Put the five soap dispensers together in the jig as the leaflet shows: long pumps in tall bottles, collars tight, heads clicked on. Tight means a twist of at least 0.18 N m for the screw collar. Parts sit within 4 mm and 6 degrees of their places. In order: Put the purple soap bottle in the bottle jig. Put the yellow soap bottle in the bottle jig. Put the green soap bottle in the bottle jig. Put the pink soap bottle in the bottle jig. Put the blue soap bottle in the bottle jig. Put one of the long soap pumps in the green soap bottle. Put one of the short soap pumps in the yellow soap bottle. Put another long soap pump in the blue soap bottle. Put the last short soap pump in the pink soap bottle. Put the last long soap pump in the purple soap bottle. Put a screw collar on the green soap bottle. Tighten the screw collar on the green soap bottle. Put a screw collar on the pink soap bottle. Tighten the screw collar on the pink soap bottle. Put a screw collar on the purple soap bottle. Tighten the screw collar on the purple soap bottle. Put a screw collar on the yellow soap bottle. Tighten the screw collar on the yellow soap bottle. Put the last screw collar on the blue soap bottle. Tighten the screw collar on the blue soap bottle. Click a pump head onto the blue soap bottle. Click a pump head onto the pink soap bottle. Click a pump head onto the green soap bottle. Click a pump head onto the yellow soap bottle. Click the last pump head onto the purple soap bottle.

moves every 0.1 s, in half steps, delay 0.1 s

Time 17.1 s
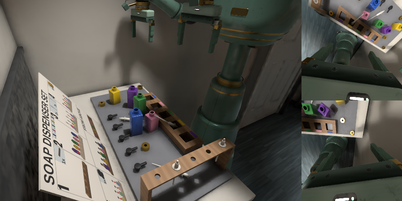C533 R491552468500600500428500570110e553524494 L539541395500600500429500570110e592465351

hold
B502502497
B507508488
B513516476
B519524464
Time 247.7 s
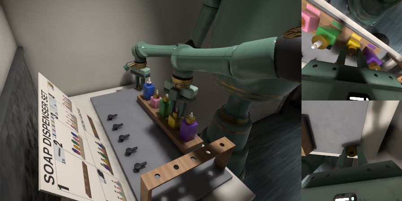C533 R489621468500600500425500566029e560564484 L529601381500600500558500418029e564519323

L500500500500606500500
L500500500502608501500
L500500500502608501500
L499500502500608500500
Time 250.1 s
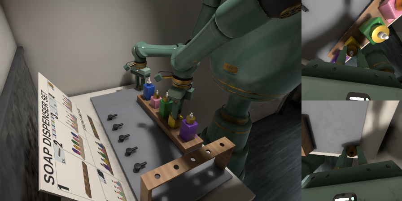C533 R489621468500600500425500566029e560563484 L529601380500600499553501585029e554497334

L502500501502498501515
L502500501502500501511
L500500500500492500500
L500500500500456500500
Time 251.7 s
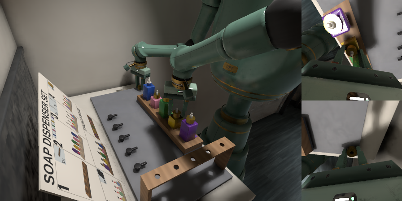C533 R489621468500600500425500566029e560563484 L529601380501600500400501496040e560510325

L500500500499392502500
L500500500499392502500
L500500500500394500500
L500500500500392500500
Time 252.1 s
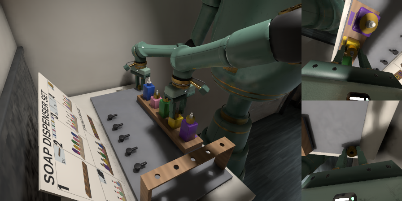C533 R489621468500600500425500566029e560563484 L529601381500600500433500426040e563516324

L500500500500392500500
L502500501500392500500e521538494
L503500500499400502500
L501500498499436502500
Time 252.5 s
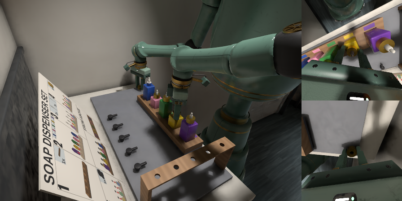C533 R489621468500600500425500566029e560563484 L529601381500600500504500400040e567523323

L500500500500474500500
hold
hold
L500498500500502500460
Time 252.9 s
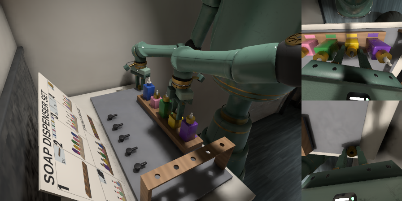C533 R489621468500600500425500566029e560563484 L529601381500600500524500403040e567524323

hold
hold
hold
hold
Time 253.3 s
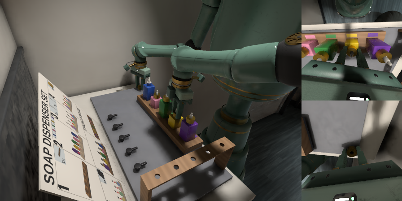C533 R489621468500600500425500566029e560563484 L529601381500600500523500403029e567524323

hold
L502500501500540500500
L502500501500580500500
L502500501500598500500
L500500500500600500500
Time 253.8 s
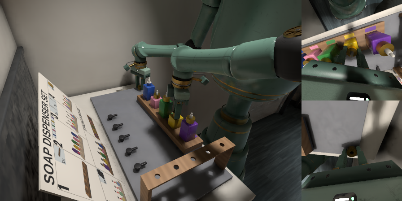C533 R489621467500600500425500566029e560563484 L529601381500600500478500403029e565520323

L500500500500598500500
L500500500500598500500
L500500500500598500500
L500500500500598500500
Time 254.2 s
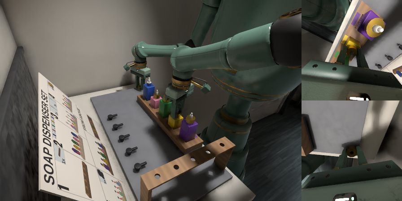C533 R489621468500600500425500566029e560563484 L529602380500600500419500441029e561514324

L502500501500600500500
L500500500500600500500
L500500500500600500500
L500500500500598500500
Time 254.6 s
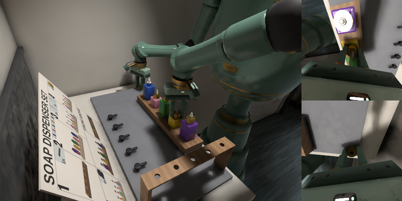C533 R489621468500600500425500566029e560563484 L529602380500600500400500510029e559508326

L500500500500598500500
L500500500500598500500
L499500502500598500500
L499500502500594500500
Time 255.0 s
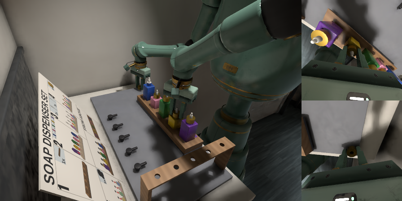C533 R489621468500600500425500566029e560563484 L529602380500600500430500572029e557504329

L500500500500562500500
L500500500500526500500
hold
hold
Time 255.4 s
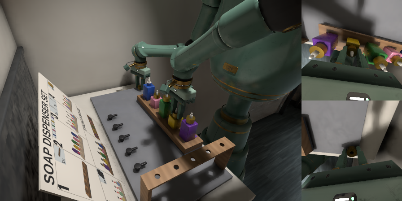C533 R489621468500600500425500566029e560563484 L529602380500600500452500588029e556502330

L500500500500502500516
hold
hold
hold
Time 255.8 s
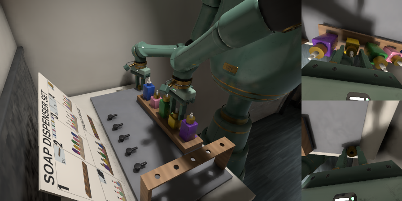C533 R489621468500600500425500566029e560563484 L529602380500600500453500588045e556502330

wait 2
R502494501 L502494501
R502482501e497478516 L502482501e503484500
R501466498e492456528 L500466500e503464503
R500452500e490444531 L500452500e500448506
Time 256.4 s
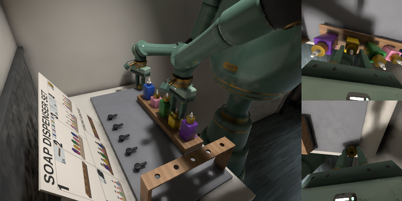C533 R489617467500600500425500566029e559559487 L529598380500600500453500588045e556498330

R502444501e491444532 L502444501e499440504
R500446500e491444529 L500448500e500444503
R501456498e489446525 L500456500e502454504
R500462500e489446525 L500462500e502458504
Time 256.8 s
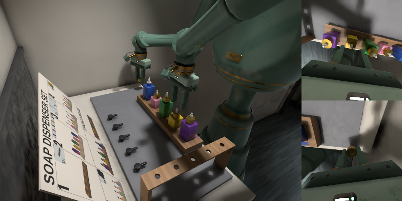C533 R489606467500600500425500566029e557547493 L529587380500600500453500588045e556487331

R500464500e487444528 L502462501e500458506
R500470500e485440530 L502470501e502464507
Re484454528
R502496501
